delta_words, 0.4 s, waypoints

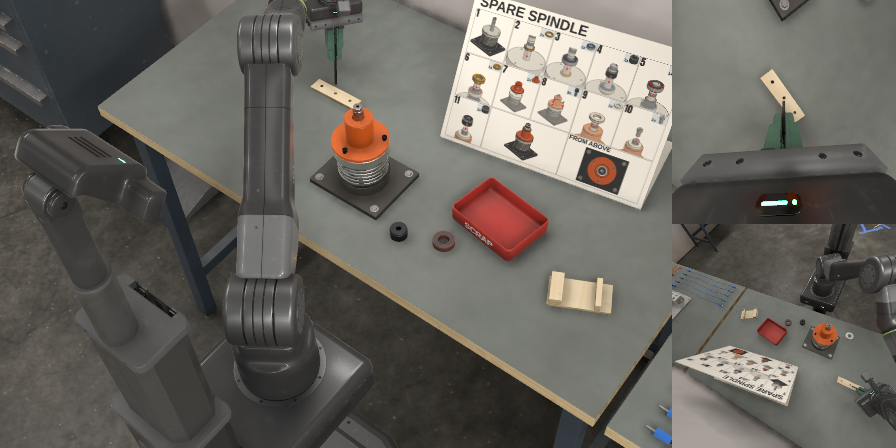R -111 1250 1447, -7 98 -21, -94 -13 -32, 4. Base. Camera 1349, -7 78 62, 100 9 0

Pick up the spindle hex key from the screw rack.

R left 11 up 28 near 47 tipaway 2 ccw 12 close 4 B500500500
